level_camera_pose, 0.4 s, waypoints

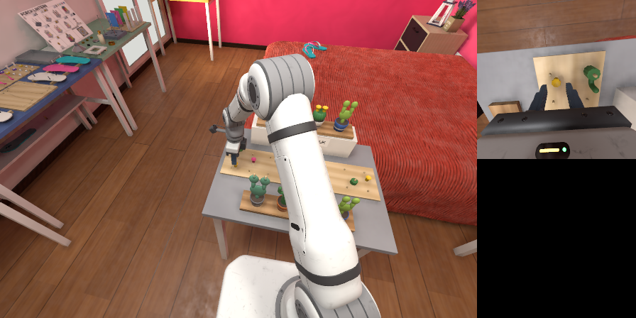R -13 688 575, 1 100 -1, 21 0 98, 37. Base. Camera 751, 0 77 64, 100 0 0
R497672394501600499521500598037 B500500500

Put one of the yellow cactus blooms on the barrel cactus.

R497682393500600500521500598037
